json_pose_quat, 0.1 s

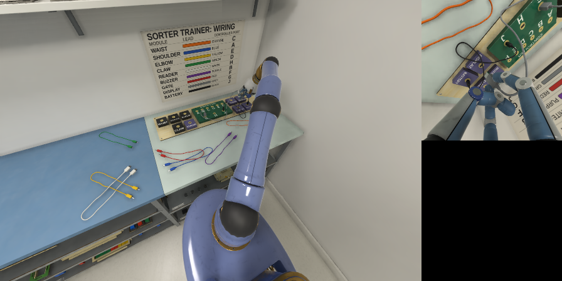R 622 -403 153, 46 11 -88, 85 23 47, 21, tips 0 28 103, 14 2 145, -14 3 145. Base. Camera 9 117 654, 57 -28 -77, -44 -90 0
{"arm": {"position": [0.622, -0.403, 0.153], "rotation": [0.153, 0.592, 0.768, 0.192], "gripper": 0.021, "thumb": [0.000, 0.028, 0.103], "index": [0.014, 0.002, 0.145], "middle": [-0.014, 0.003, 0.145]}, "base": [0.000, 0.000, 0.000]}

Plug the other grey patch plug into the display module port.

{"arm": {"position": [0.641, -0.407, 0.151], "rotation": [0.207, 0.620, 0.721, 0.229], "gripper": 0.006, "thumb": [0.000, 0.028, 0.102], "index": [0.000, 0.001, 0.139], "middle": [0.000, 0.001, 0.139]}}
